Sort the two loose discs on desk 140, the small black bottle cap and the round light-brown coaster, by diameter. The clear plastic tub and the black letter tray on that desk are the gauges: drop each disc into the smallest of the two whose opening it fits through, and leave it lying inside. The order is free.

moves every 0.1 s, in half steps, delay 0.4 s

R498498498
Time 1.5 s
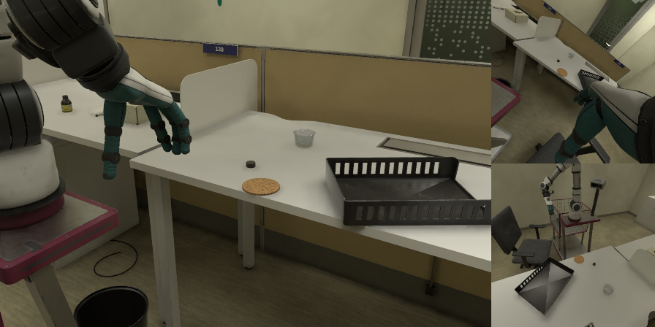C522 R463558400500600500554500584096t515488623i521606624m504606625r487607622e401447428

hold
R496496501i501500500r500489501
R496496501i502500500m501500500r500458494
Rm502500500r502436467
Rm502500500r503448447
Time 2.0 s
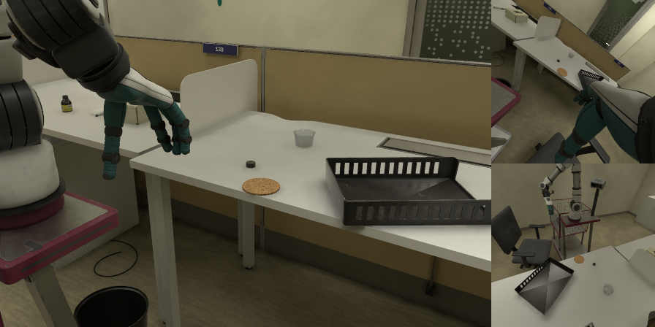C522 R463559400500600500554500584096t515488623i521606624m504606625r487607622e401447428

Ri501500500r502476456
Rr501496478
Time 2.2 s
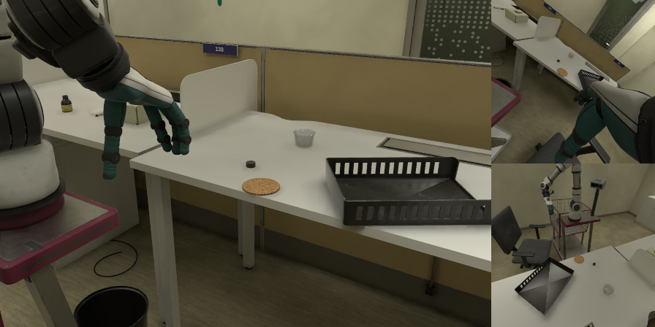C522 R463558400500600500554500584096t515488623i522605624m504606625r487592623e401447428

Rr500499493
Rt500501500i500499500m500499500r500500495
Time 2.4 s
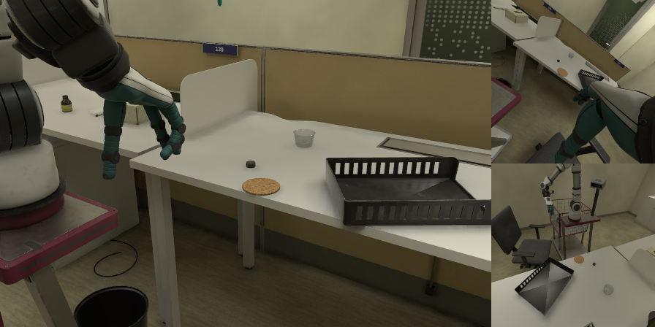C522 R463558400500600500554500584096t515488623i523605624m505606625r488552604e401447428

R505498507t500512501i500485501m500488500
R518500521i500485501
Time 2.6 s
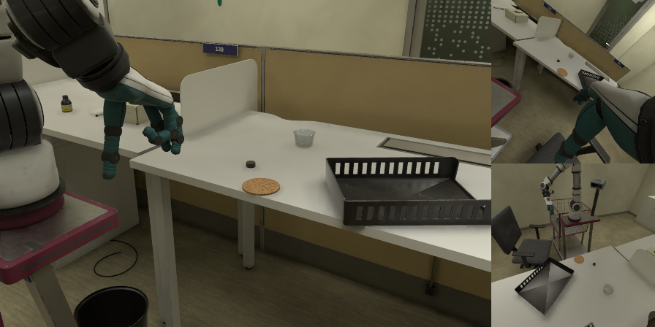C522 R463558400500600500554500584096t515488623i524605624m506606625r490540571e401447428

R535502541t500514501i500487500m500488500
R550506558t500512500i500489500m500488500
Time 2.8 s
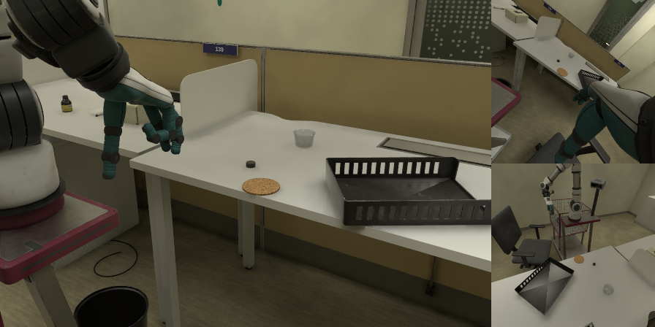C522 R463558400500600500554500584096t515488623i524605624m506606625r490539569e401447428

R557510572500498498500t500513500i500488500m500488500
R559512583t500513500i500488500m500488500
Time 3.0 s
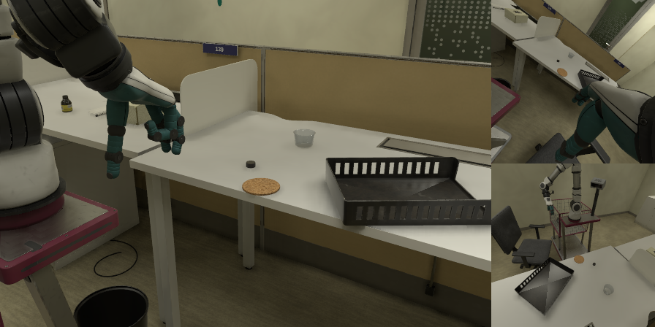C522 R465558401500600500554500584089t515494624i524597626m506600625r490540567e401447428

R554514590t500505500i500495500m500490500
R550518593502498498500t500503500i500497500m500495500
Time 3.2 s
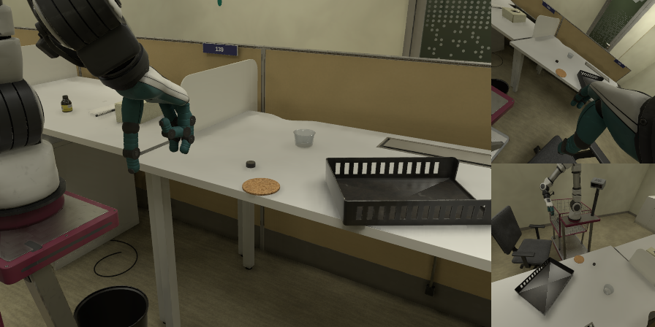C522 R469559406499600500554500584075t515502624i524589625m506593625r490540566e402447428

R542520592t500503500m500496500
R539524597
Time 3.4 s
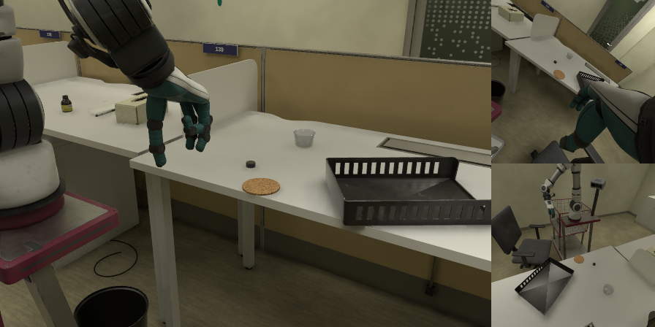C522 R477561417499600500554501584055t515512624i524579625m506583625r490540566e404447429

R530524596t500504500i500497500m500496500r500500499
R527526601502498500500t501514498i500492499m500492498r500500497
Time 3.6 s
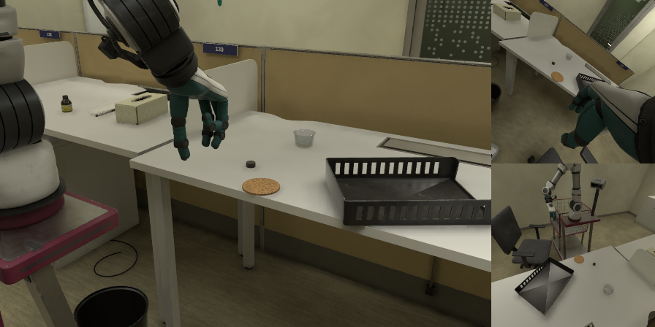C522 R482563425499600500554501584049t515514624i524577625m506579625r490540566e406447429

R521528600t500501500i501500500m500501500r501500500
R517530601502498498500t500498500i500503500m500503500r500500501e546510496
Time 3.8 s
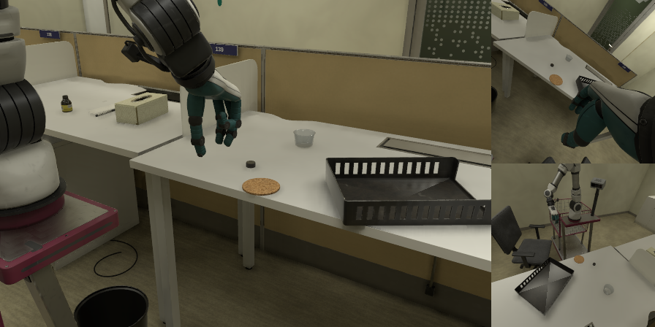C522 R486566435500600500553500585047t515515624i524577625m506577625r490540566e409447429

R513532601
R511532602500498498500
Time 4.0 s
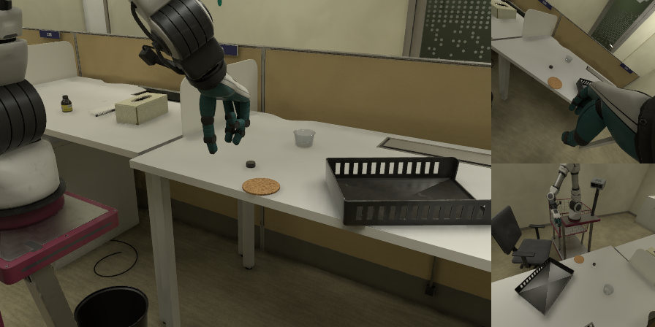C522 R491569449499600500552500585039t515520624i524574625m506574625r490540565e415448430

R509530600
R507532602502498498500
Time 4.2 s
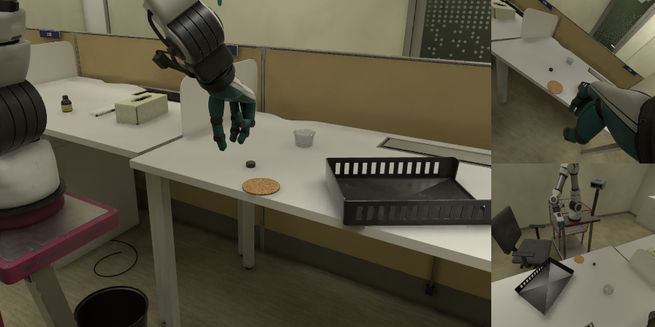C522 R493573460499600500552500586039t515521624i524574625m506575625r490540566e419449430

R505532601502498498500
R505532601502498498500
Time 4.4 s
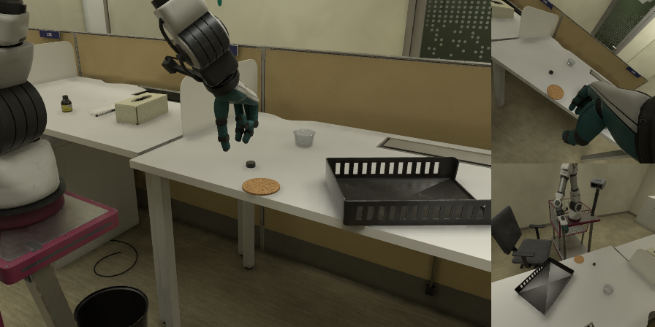C522 R494577471500600500551500586043t515518624i524576625m506576625r490540566e425451430

R503534601
R502532599502498500500
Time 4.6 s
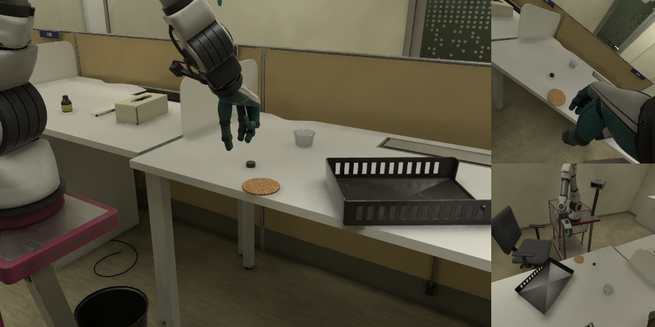C522 R495580480500600500551500586044t515518624i524577625m506577625r490540566e428452431

R501532603
R503532603500498498500
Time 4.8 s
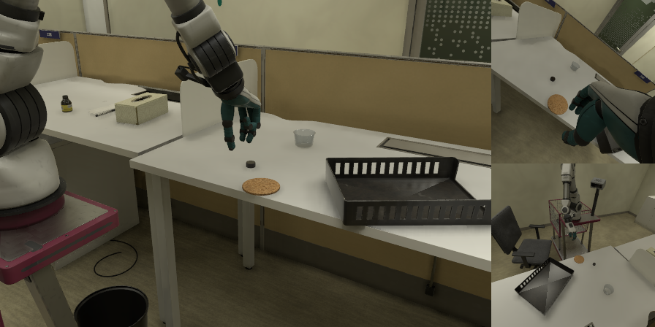C522 R495585494500600500550500587044t515518624i524577625m506577625r490540566e440456433

R505532601500498498500e515528611
R506532598502498498500e508532610
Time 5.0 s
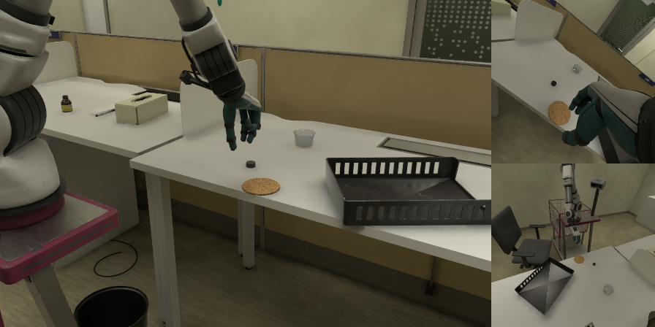C522 R496589505500600501549500587044t515518624i524577625m506577625r490540566e446459440

R509532600e506538607
R511530600e509542592
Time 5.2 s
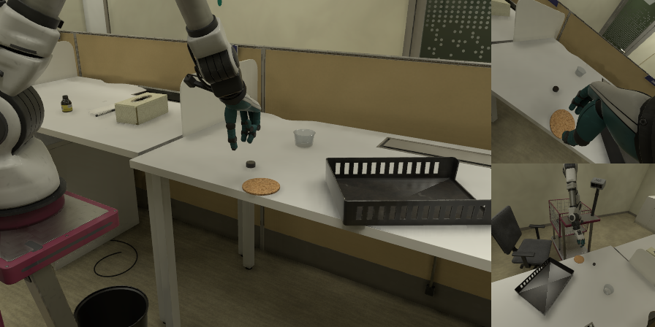C522 R496592513500600501549500587044t515518624i524577625m506577625r490540566e448461445

R513534599500498498500e514548585
R516540595e512554585
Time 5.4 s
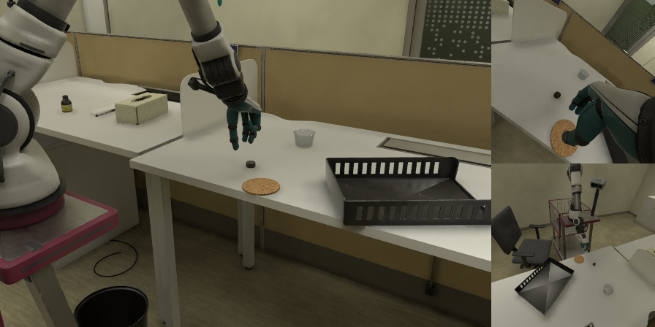C522 R496596524500600500548500588044t515518624i524577625m506577625r490540566e449464457

R514552585e512560585
R513562567
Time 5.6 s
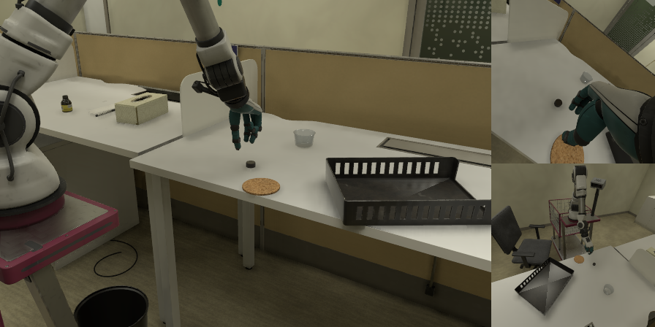C522 R498600535500600501548499588044t515518624i524577625m506577625r490540566e450468468

R509560543
R503546520
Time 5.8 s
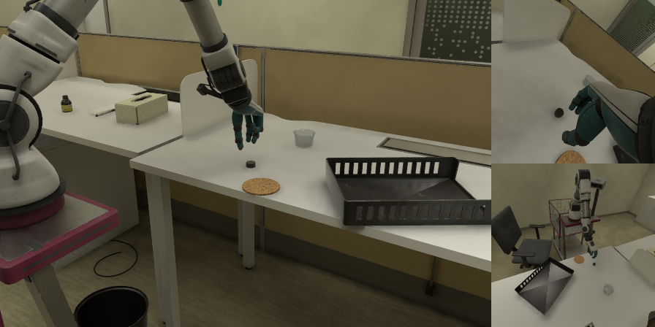C522 R499605546500600500547499588044t515518624i524577625m506577625r490540566e452473477

R501526504
R500508500
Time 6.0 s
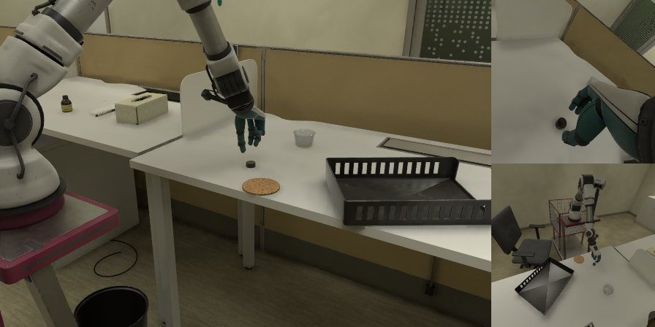C522 R501611555500600500547500588044t515518624i524577625m506577625r490540566e453479485

hold
hold
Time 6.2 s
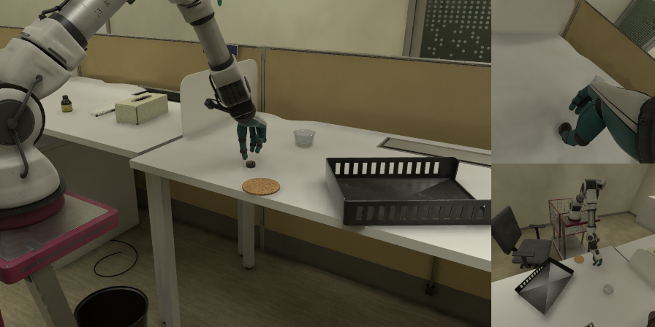C522 R502618559500600500547500588044t515518624i524577625m506577625r490540566e454486493

hold
hold
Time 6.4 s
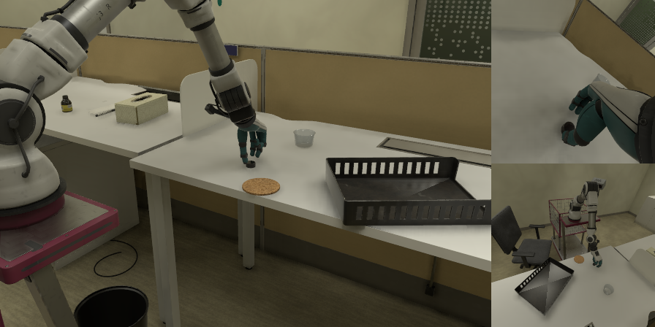C522 R502620559501600501547499588044t515518624i524577625m506577625r490540566e454489496

R496496499
R496494499
R496494499
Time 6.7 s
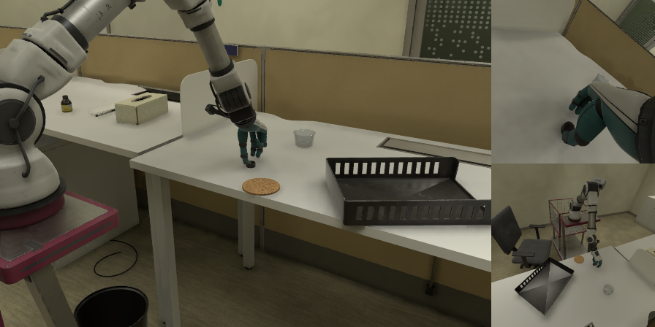C522 R502620559501600501547499588044t515518624i524577625m506577625r490540566e454489496

hold
hold
R499502492t500503500i500496500m500496500
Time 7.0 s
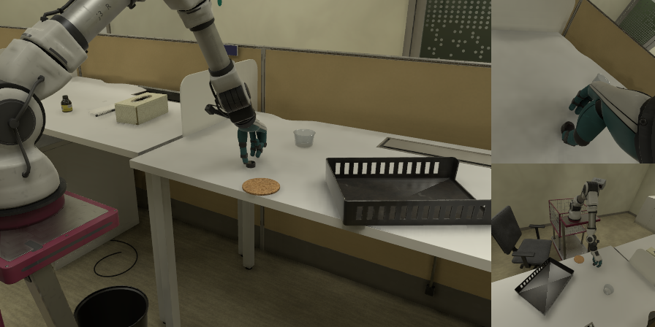C522 R502620559501600501547499588044t515518624i524577625m506577625r490540566e454488496

R497508484t500505500i500498500m500498500r500500499
R497514484t500503500i500497500m500497500r501500500e498510512
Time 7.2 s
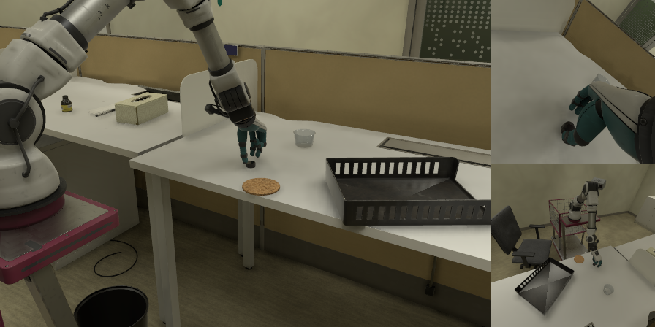C522 R502620559501600501547499588044t515518624i524577625m506577625r490540566e453488496

R498514490t500504500r500500499e495512517
R497508494t500499500i501500500m501500500r500500501e496510513
R498500498i500499500m500499500r499500500e499504504
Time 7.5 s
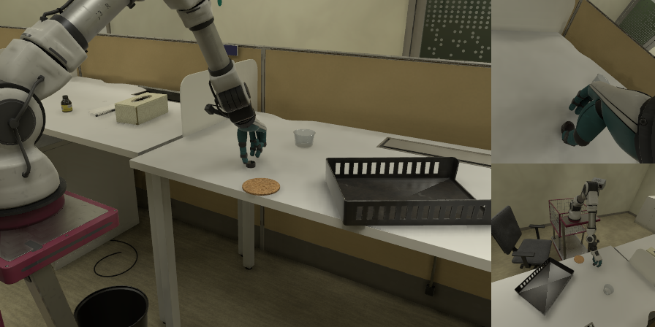C522 R502621558501600501547499588041t515519624i524575625m506575625r490540566e453489497

Re500502502
Rt500504500i500495500m500495500
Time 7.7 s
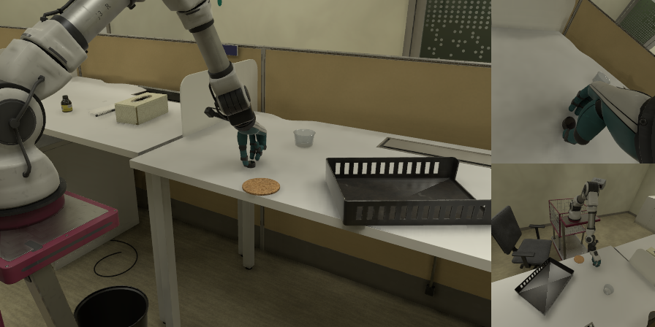C522 R502623556501600501547499588037t515522624i524574625m506574625r490540566e453490498

Rr501500500
Ri500495500m500495500
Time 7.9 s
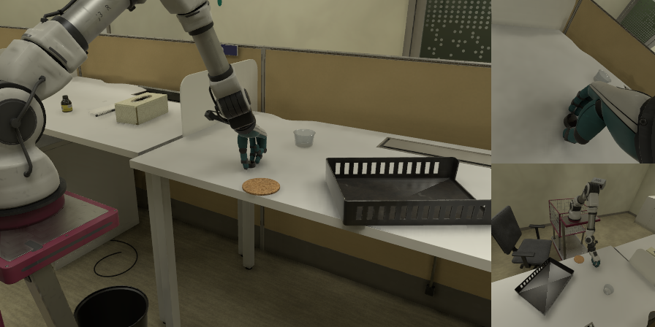C522 R501624556501600501547499588037t515522624i524573625m506573625r490540566e453490499

Rt500504500i500495500m500495500
Rt500504500i500495500m500495500
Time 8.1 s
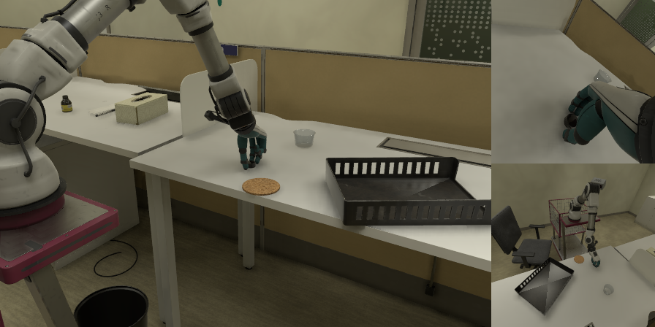C522 R502624556501600501547499588036t515521624i524572625m506572625r489540566e453490499

Ri500495500m500495500
Rt500499500i500495500m500498500
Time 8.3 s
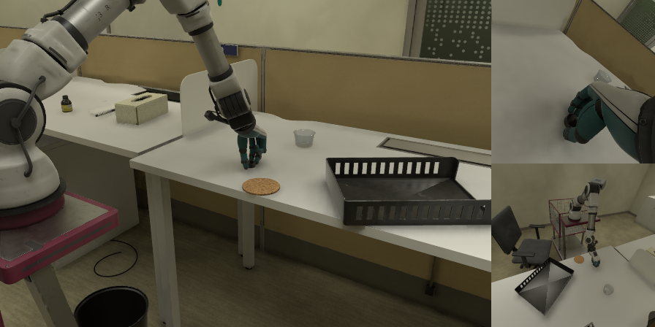C522 R502624556501600501547499588030t515524624i524569625m506569625r490540566e453490499

Rt500501500i500499500
Rt500507498i499498499m500498499r500500499
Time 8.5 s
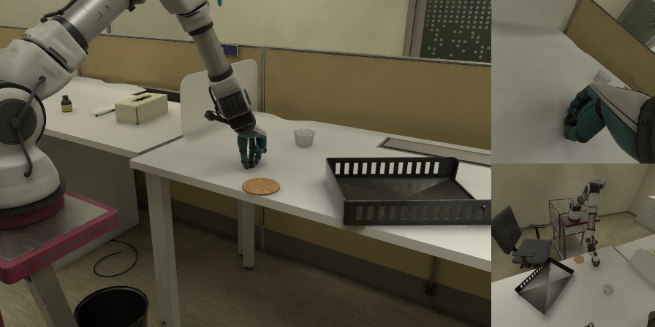C522 R502624556501600501547499588025t515526624i524566625m506566625r490540566e453490499

Rt501513497i499497499m500495498r500500497
R498494500t501515496i499495498
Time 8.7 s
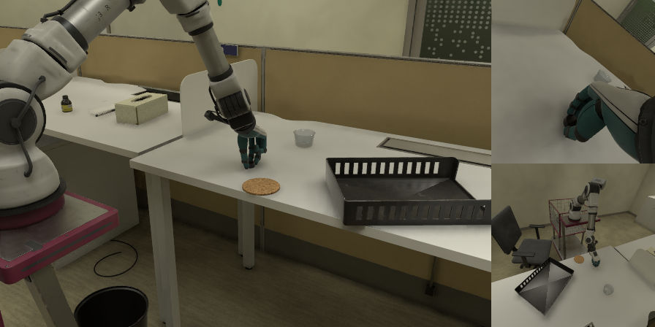C522 R502623556501600501547499588023t515527625i524564626m506565626r491540566e452490499

R498486500t501512497m500494497r500500497
R498474500t501512497i499493498m500493497r500500497
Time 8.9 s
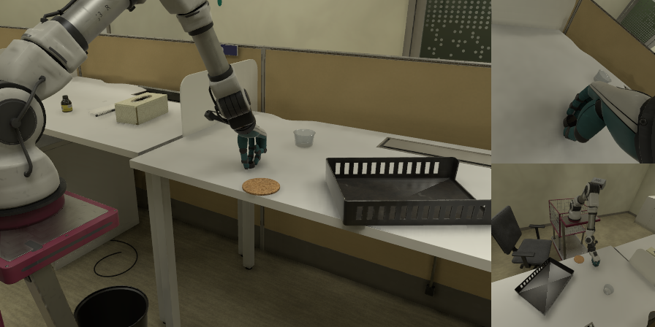C522 R502623556501600501547499588023t515525625i524563626m506564625r491540566e452490499

R500462502
R503458506r499500497
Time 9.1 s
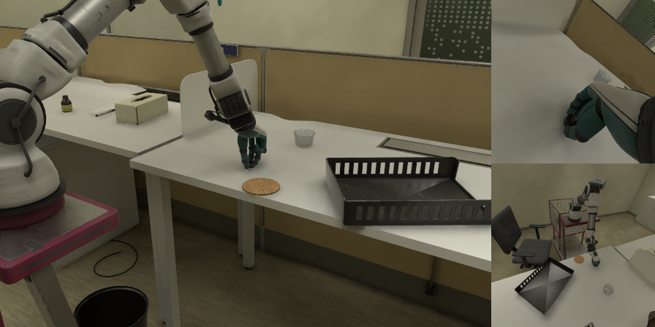C522 R502623556501600501547499588021t515528624i524564625m506564625r491540564e452490499

R505460505
R503472506m499494498r500501497
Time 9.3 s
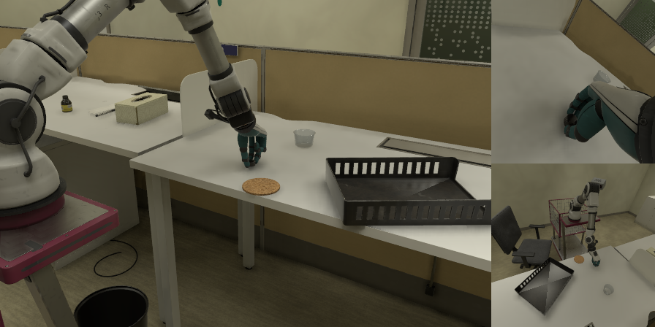C522 R502622556501600501547499588020t515528624i524564625m506564625r491540563e452490498

hold
R500494500
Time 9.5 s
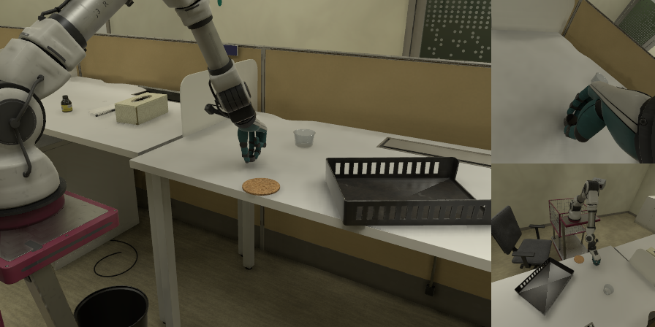C522 R502618556501600501547499588020t515528624i524563625m507564625r491540561e452487496

Rr500501498
hold
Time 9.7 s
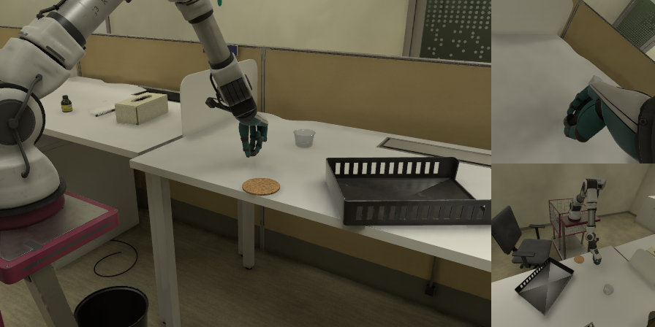C522 R503614557501600501547499588020t515528624i524563625m507564625r490541559e453484492

hold
hold
